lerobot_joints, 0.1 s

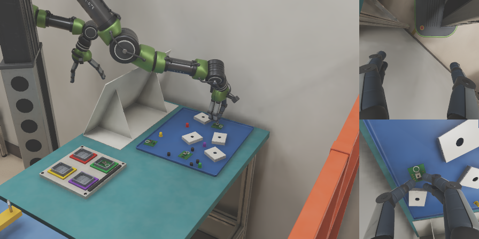R joints 1 25 51 35 -55 122, 633 -180 907, -7 2 -100, -72 -69 4, 14, tips 0 -16 145, 12 15 147, -12 15 146. L joints -4 -49 124 0 -108 -1, 100 220 945, 12 -1 -99, -99 9 -12, 126, tips 0 75 145, 12 -74 147, -12 -74 147. Torso joints 832. Base. Camera 248 -1503 1695, 15 85 -50, 99 -17 1
{"right_j1.pos": 1.3, "right_j2.pos": 25.0, "right_j3.pos": 51.4, "right_j4.pos": 34.6, "right_j5.pos": -54.8, "right_j6.pos": 121.5, "right_grip.pos": 11, "right_thumb_x.pos": 0.0, "right_thumb_y.pos": -16.0, "right_thumb_z.pos": 145.2, "right_index_x.pos": 11.5, "right_index_y.pos": 14.8, "right_index_z.pos": 146.8, "right_middle_x.pos": -11.5, "right_middle_y.pos": 14.6, "right_middle_z.pos": 146.4, "left_j1.pos": -4.3, "left_j2.pos": -49.1, "left_j3.pos": 124.2, "left_j4.pos": -0.3, "left_j5.pos": -108.0, "left_j6.pos": -0.7, "left_grip.pos": 100, "left_thumb_x.pos": 0.0, "left_thumb_y.pos": 75.2, "left_thumb_z.pos": 145.4, "left_index_x.pos": 11.5, "left_index_y.pos": -74.1, "left_index_z.pos": 146.5, "left_middle_x.pos": -11.5, "left_middle_y.pos": -74.1, "left_middle_z.pos": 146.5, "t1.pos": 831.7, "forward.pos": 0.0, "left.pos": 0.0, "turn_left.pos": 0.0}

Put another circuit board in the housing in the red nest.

{"right_j1.pos": 1.2, "right_j2.pos": 25.1, "right_j3.pos": 50.8, "right_j4.pos": 34.9, "right_j5.pos": -54.3, "right_j6.pos": 121.1, "right_grip.pos": 11, "right_thumb_x.pos": 0.0, "right_thumb_y.pos": -16.1, "right_thumb_z.pos": 145.2, "right_index_x.pos": 11.5, "right_index_y.pos": 14.2, "right_index_z.pos": 146.7, "right_middle_x.pos": -11.5, "right_middle_y.pos": 14.7, "right_middle_z.pos": 146.4, "left_j1.pos": -4.3, "left_j2.pos": -49.2, "left_j3.pos": 124.2, "left_j4.pos": -0.4, "left_j5.pos": -107.9, "left_j6.pos": -0.7, "left_grip.pos": 100, "left_thumb_x.pos": 0.0, "left_thumb_y.pos": 75.2, "left_thumb_z.pos": 145.4, "left_index_x.pos": 11.5, "left_index_y.pos": -74.1, "left_index_z.pos": 146.5, "left_middle_x.pos": -11.5, "left_middle_y.pos": -74.1, "left_middle_z.pos": 146.5, "t1.pos": 831.7, "forward.pos": 0.0, "left.pos": 0.0, "turn_left.pos": 0.0}
